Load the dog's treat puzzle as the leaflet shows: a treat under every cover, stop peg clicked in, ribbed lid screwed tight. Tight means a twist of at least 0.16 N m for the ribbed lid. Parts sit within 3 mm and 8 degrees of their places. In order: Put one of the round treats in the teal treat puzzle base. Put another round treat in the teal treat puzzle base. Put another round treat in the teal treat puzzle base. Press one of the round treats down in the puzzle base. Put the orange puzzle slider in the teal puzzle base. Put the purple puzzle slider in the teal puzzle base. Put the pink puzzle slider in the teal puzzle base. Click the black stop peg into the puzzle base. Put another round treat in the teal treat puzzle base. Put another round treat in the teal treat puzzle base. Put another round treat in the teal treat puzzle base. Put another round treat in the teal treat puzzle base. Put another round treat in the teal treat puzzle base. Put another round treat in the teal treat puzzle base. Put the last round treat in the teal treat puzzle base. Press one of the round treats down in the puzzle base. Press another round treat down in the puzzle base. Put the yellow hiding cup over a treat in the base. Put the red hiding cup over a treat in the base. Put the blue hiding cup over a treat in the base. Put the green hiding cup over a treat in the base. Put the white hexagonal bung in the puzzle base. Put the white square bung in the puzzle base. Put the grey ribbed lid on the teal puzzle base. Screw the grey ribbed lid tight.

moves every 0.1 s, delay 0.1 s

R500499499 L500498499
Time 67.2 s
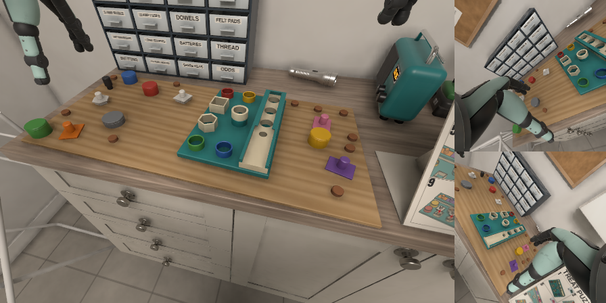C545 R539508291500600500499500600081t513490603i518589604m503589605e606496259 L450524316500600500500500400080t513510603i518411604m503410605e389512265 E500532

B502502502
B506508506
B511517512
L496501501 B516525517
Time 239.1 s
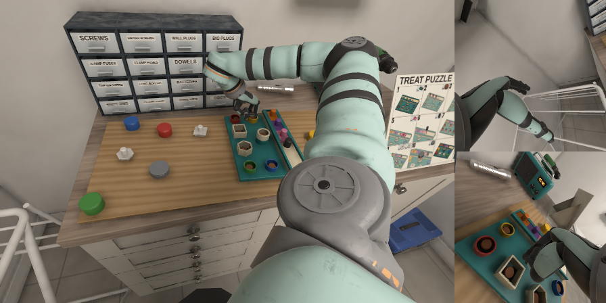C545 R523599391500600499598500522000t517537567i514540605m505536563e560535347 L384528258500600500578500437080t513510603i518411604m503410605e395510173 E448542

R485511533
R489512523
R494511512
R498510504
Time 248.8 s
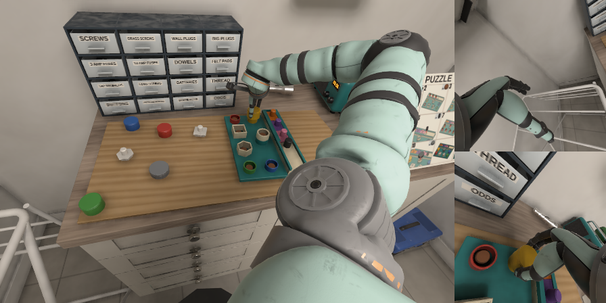C545 R533603405500600500538500592041t513511604i520564605m505565605e576528337 L384528258500600500578500437080t513510603i518411604m503410605e395510173 E448542

R500498499m500493498
Ri500495499
R501501499503500503500
R502503499506500506500
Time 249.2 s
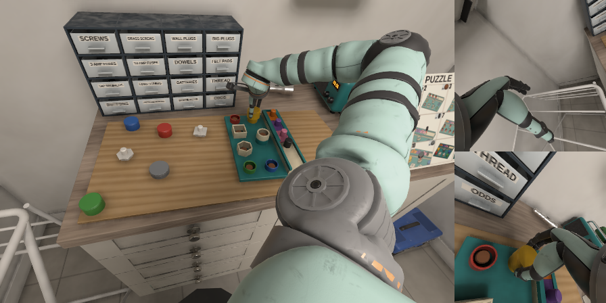C545 R534604405498600502538499592041t512511605i520564605m505565605e576528337 L384528258500600500578500437080t513510603i518411604m503410605e395510173 E448542

R502506498504500505500
R501507498
R500507498
R500506499
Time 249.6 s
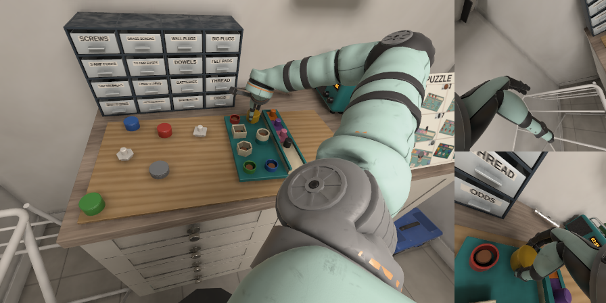C545 R534607405494600505538498592041t512511605i520564605m505565605e576528337 L384528258500600500578500437080t513510603i518411604m503410605e395510173 E448542

R500503499
hold
Rt501514498m500492498
R500499499t501516497i499494499m500491498
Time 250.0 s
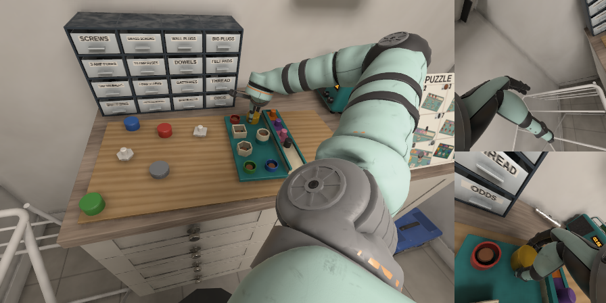C545 R534608406493600505538498592040t512511604i520564605m505565605e576529337 L384528258500600500578500437080t513510603i518411604m503410605e395510173 E448542

Rt501513498i499495499m500493498
Rt500504500i500498500m500498500
Rt500499500i500501500m500501500
Rt500498500i500502500m500501500
Rt500498500i500502500m500502500
Rt500498500i500503500m500502500
Rt500495500i500507500m500506500
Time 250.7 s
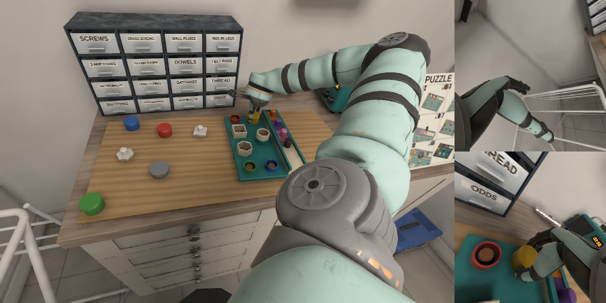C545 R534609405494600505538498592046t512508604i520566605m505567605e576529337 L384528258500600500578500437080t513510603i518411604m503410605e395510173 E448542

Rt500490500i500512500m500511500
Rt500492500m500510500
hold
hold
